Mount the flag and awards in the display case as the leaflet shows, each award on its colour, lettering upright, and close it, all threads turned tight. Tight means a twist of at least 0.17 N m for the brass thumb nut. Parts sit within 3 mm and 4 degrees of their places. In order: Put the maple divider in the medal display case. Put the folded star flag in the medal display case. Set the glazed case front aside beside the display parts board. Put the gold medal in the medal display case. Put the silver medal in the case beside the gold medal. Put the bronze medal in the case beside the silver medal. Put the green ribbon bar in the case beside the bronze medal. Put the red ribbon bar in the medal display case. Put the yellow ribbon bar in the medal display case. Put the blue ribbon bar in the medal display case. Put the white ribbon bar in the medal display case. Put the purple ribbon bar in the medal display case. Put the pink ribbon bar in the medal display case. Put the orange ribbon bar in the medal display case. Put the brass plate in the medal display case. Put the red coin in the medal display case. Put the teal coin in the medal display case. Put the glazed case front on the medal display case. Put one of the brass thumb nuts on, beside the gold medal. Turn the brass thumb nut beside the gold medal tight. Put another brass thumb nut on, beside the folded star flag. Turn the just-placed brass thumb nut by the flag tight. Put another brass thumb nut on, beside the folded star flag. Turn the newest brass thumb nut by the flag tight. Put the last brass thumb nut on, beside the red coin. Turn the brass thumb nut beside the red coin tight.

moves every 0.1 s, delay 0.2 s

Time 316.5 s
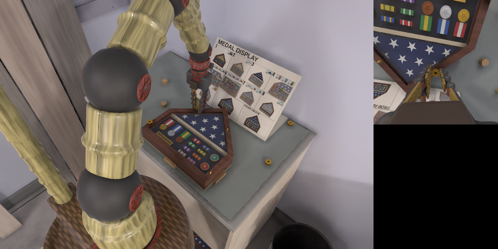C548 R510700458500600500416500554023e485555389

R500498498501513500500
R500498498501537500500
R500498498500556500500
R500498498500564501500
R500498498500565501500
R500498498500564501500
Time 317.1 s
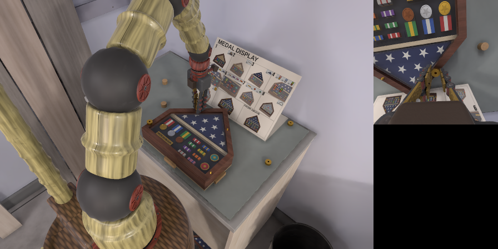C548 R510700458500600500446500584023e485555389

R499499498500564500500
R499499498500565500500
R499499498500565501500
R499499498501564501500
R499499498501564501500
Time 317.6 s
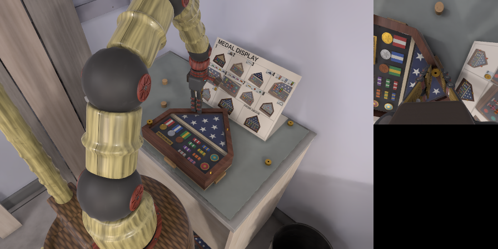C548 R510700458501600500553500585023e485555389

R499499498500564501500
R499498498500565501500
R499498498500565501500
R499498498501565501500
R499499498501564501500
